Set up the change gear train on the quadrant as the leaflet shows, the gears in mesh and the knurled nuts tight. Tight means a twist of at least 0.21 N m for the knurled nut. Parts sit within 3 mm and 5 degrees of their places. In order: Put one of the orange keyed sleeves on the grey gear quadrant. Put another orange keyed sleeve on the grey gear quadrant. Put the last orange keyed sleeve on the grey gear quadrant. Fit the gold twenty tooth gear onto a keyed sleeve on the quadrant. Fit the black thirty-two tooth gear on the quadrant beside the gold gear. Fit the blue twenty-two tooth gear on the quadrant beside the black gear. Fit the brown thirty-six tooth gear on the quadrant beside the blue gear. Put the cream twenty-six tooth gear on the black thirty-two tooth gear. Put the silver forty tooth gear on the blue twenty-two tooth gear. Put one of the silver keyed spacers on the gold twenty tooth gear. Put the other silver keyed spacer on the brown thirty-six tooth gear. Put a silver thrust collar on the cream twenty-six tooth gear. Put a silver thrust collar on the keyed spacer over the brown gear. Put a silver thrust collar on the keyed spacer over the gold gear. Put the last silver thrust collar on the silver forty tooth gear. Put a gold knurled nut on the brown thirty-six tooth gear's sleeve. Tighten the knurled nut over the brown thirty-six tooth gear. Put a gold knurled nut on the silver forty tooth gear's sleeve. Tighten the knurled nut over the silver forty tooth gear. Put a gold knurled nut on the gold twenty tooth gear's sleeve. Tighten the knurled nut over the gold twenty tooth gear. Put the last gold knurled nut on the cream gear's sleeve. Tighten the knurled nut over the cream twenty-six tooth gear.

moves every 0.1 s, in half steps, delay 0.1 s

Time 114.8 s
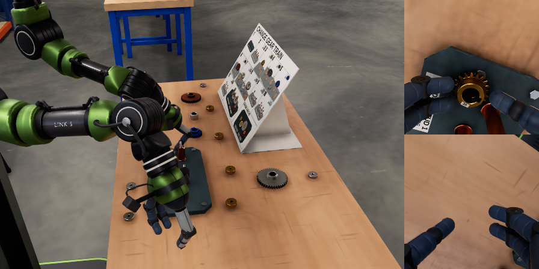C532 R484638392500600500433500574040t500471645i512528647m488528646e388588425 L473664496499600500592501538036t500527629i512474630m488474630e383587531

hold
hold
L498496501
L500494500
hold
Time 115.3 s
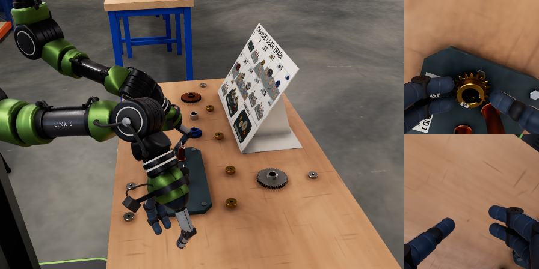C532 R484638392500600500433500574040t500471645i512528647m488528646e388588425 L473664496499600500592501538036t500527629i512474630m488474630e383587530

hold
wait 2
Lt500495500i500505500m500505500
hold
Lt500495500m500505500
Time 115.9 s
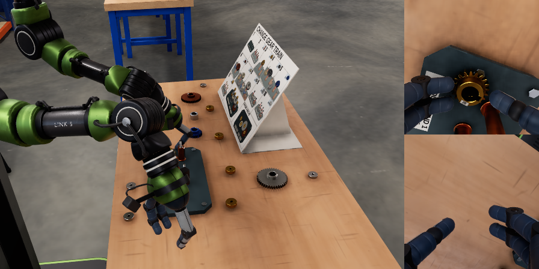C532 R484638392500600500433500574040t500471645i512528647m488528646e388588425 L474664496499600500592501538035t500527629i512475630m488475630e384587530

Lt500495500i500505500m500505500
Lt500495500i500505500m500505500
Lt500495500m500505500
Lt500501500i500499500m500505500
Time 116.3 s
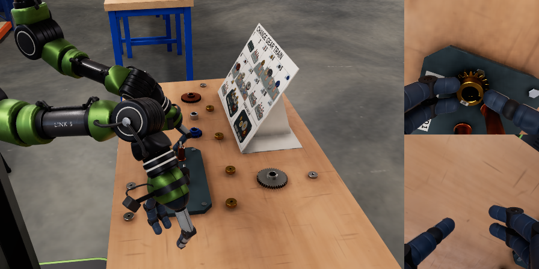C532 R484638392500600500433500574040t500471645i512528647m488528646e388588425 L474664496499600500592501538022t500520629i512480630m488481630e384587530

Lt500498499i500501499m500501499
Li500502499
hold
Lt500497499
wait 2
L496502502
L496506500
hold
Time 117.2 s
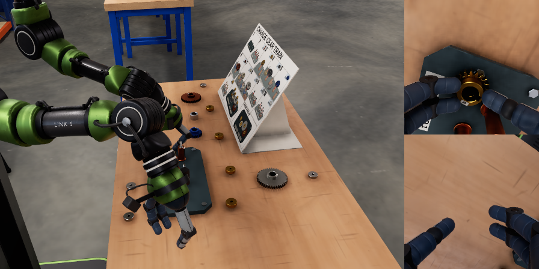C532 R484638392500600500433500574040t500471645i512528647m488528646e388588425 L474664496499600500592501538021t500519630i512481630m488482630e384587530

L497508499
hold
hold
hold
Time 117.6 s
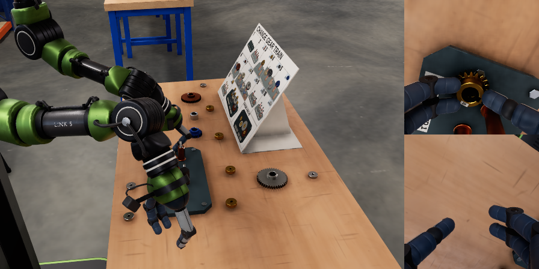C532 R484638392500600500433500574040t500471645i512528647m488528646e388588425 L474664496499600500592500538021t500519629i512480630m488481630e384587530

Lt500497499m500502500
Lt500496498i500504499m500503499
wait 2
L496500500t500496499
L496496500
L497490499
L496486497
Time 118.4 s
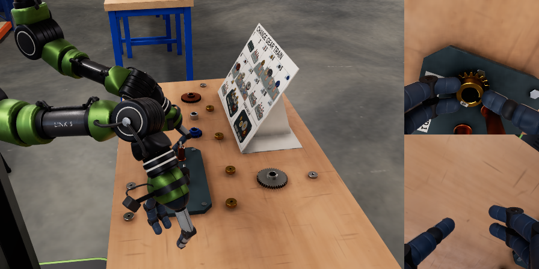C532 R484638392500600500433500574040t500471645i512528647m488528646e388588425 L473664496499600500592501538021t500519629i512480631m488481630e384587530

L497482499
L497482499
hold
hold
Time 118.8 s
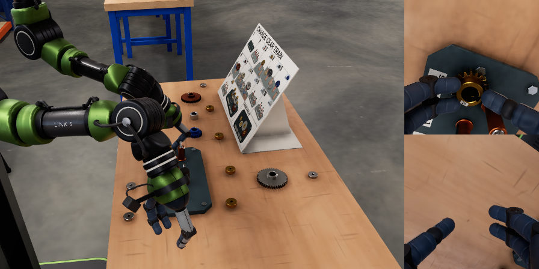C532 R484638392500600500433500574040t500471645i512528647m488528646e388588425 L473662496499600500592501538021t500519629i512480631m488481630e383587531

L498496501
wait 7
L498496501
L498494501
L496490502
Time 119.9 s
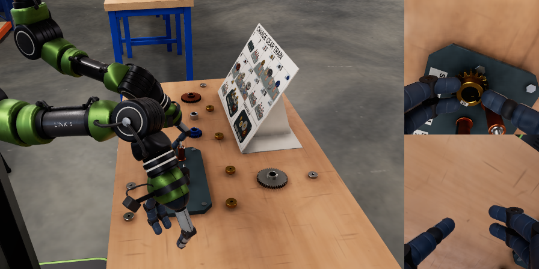C532 R484638392500600500433500574040t500471645i512528647m488528646e388588425 L473661496499600500592501538021t500519629i512480631m488481630e383587531

L496488502t500497499i500505498m500504499
L498486501
L499484498
L499482498
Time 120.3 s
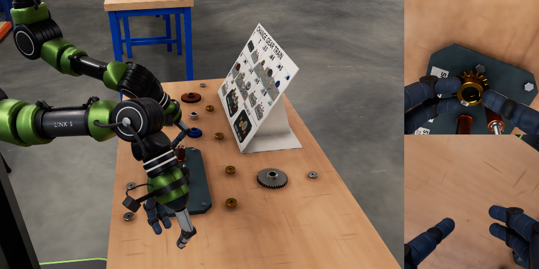C532 R484638392500600500433500574040t500471645i512528647m488528646e388588425 L473660496499600500592501538021t500519629i512481631m488482631e383587531

L499482498
L498484501
L499486503
L499488503
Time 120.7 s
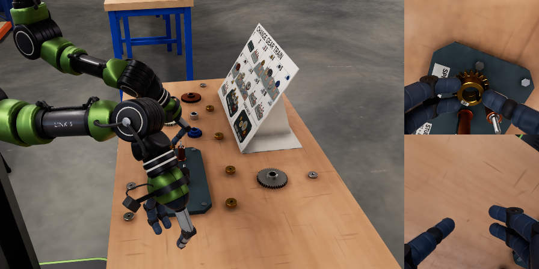C532 R484638392500600500433500574040t500471645i512528647m488528646e388588425 L473657496499600500592501538021t500519629i512481631m488482631e383587531

L501490502
hold
hold
hold
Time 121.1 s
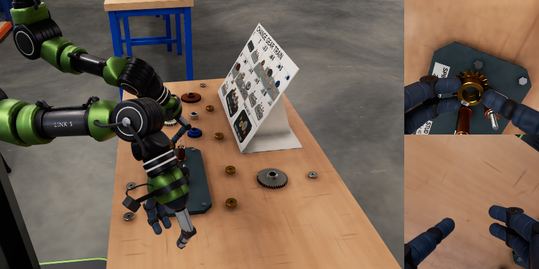C532 R484638392500600500433500574040t500471645i512528647m488528646e388588425 L474656496499600500592501538021t500519629i512481631m488482631e382587531

hold
L498494501500502500500
L499488498
L504480498501504497500
L505472497501506497500
L508468498501508497500
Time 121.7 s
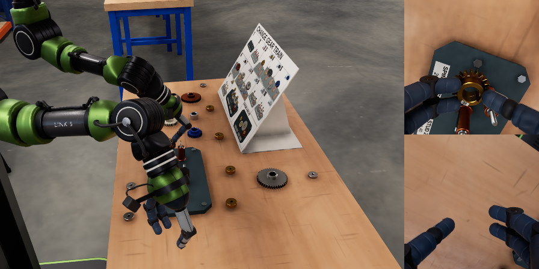C532 R484638392500600500433500574040t500471645i512528647m488528646e388588425 L474655496499600500593501537021t500519629i512481631m488482631e383587531

L510466497499508498500
L512466496499508498500
L512468493498510496500
L518476491500514496500
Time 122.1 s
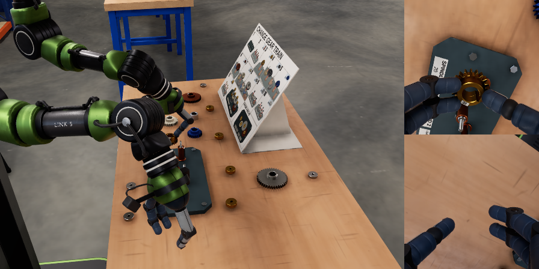C532 R484638392500600500433500574040t500471645i512528647m488528646e388588425 L476650495501600500594499533021t500519629i512481631m488482631e383587531

L522482491499516494500
L526490489499518494500t500496498
L526496489499520494500t500497499m500502500
L524506490500518496500t500497502i500503502m500504501
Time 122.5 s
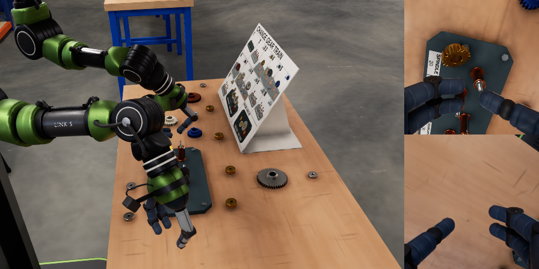C532 R484638392500600500433500574040t500471645i512528647m488528646e388588425 L479647493503600500597497526014t500516628i512485629m488485630e384587530

L519514492500516496500
L512518496t500497502i500504501m500504501
L504520498t500495500i500505500m500505500
L500516500t500495500i500505500m500505500
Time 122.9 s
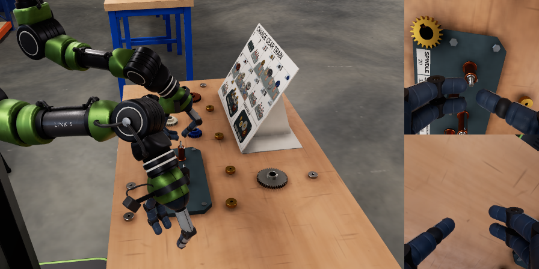C532 R484638392500600500433500574040t500471645i512528647m488528646e388588425 L483648492505600499598495517008t500513630i512487631m488489631e386587530

L498514501t500495500i500505500m500505500
L498510501t500496500i500505500m500504500
Lt500498499i500501499m500501499
L498502501t500496497i500503498m500503498
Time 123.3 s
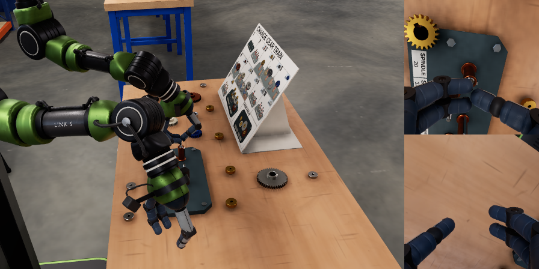C532 R484638392500600500433500574040t500471645i512528647m488528646e388588425 L483651492506600499599495516000t500507630i512493631m488494631e386587529

Lt500496497i500503498m500503498
hold
hold
L496490500t500501500i500499500m500499500
L496480500t500511502i500489502m500489502
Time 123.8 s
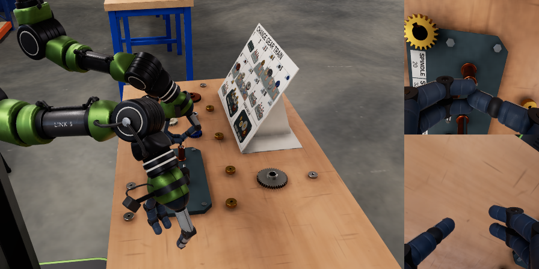C532 R484638392500600500433500574040t500471645i512528647m488528646e388588425 L483651492506600499599494516000t500504628i512495629m488496630e386587529

L488466507500498500500t500522502i500482501m500480501
L477460512499496503500t500524501i500480501m500476501
L464464521500492504500t500518500i500482500m500482500
L454472524501488506500
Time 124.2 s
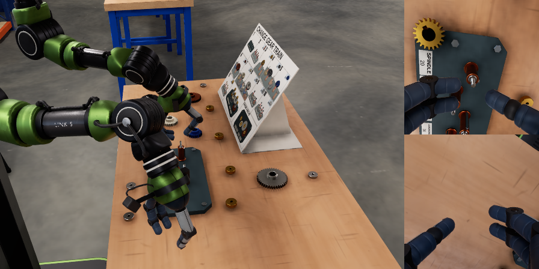C532 R484638392500600500433500574040t500471645i512528647m488528646e388588425 L481647492505600499598495517032t500526630i512478631m488476631e384587530

L445480529501486506500
L443484530501486506500
L447486528501488506500
L455488526501490506500
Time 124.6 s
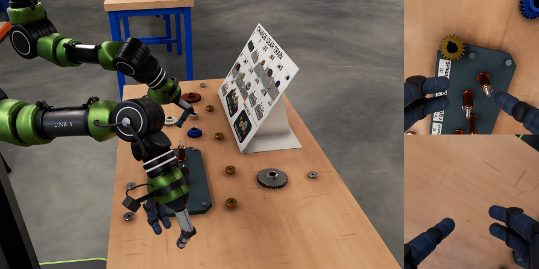C532 R484638392500600500433500574040t500471645i512528647m488528646e388588425 L473643497502600499597498524046t500532630i512469631m488469631e379588533

L464492521502492504500
L473496517502494504500
L481498510501496502500
L487498505
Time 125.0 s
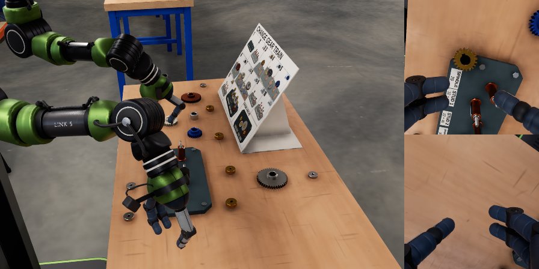C532 R484638392500600500433500574040t500471645i512528647m488528646e388588425 L468642500500600500596500529046t500532630i512469631m488469631e374588536

L490500503500498500500
hold
L496500502
hold
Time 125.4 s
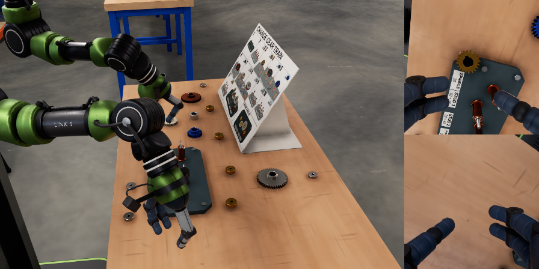C532 R484638392500600500433500574040t500471645i512528647m488528646e388588425 L467642500500600500596500530046t500532630i512469631m488469631e373588536

hold
Lt500502502i500498502m500498502
Lt500512510i500489510m500489510
Lt500527516i500474516m500474516
Lt500536513i500468513m500468513
Lt500529507i500473507m500473507
hold
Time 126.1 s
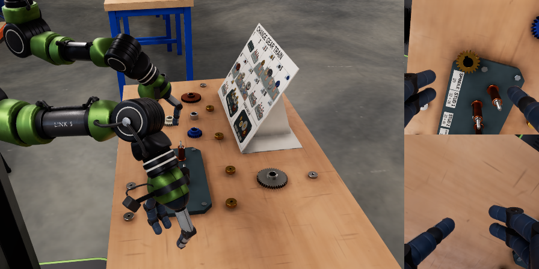C532 R484638392500600500433500574040t500471645i512528647m488528646e388588425 L467642500500600500596500530095t500557645i512445646m488445646e373588536

Lt500507499i500490499m500490499
Lt500503499i500495499m500495499
hold
L496504502t500492500i500509500m500508500
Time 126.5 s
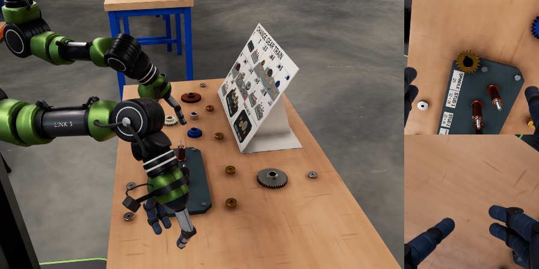C532 R484638392500600500433500574040t500471645i512528647m488528646e388588425 L467642500500600500596500530126t500574646i512427647m488427647e373588536

L495510503t500488500i500512500m500512500
L493522504t500489500i500511500m500511500
L490534507t500490499i500510499m500510499
L489544508t500489500i500511500m500510500
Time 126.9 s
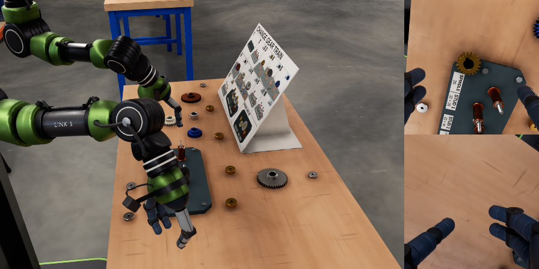C532 R484638392500600500433500574040t500471645i512528647m488528646e388588425 L466644501500600500596500530107t500563646i512439647m488439647e373588536

L487548509t500489500i500511500m500511500
L489550508t500488500i500512500m500511500
L492552506t500489500i500512500m500511500
L496550505t500489500i500512500m500511500
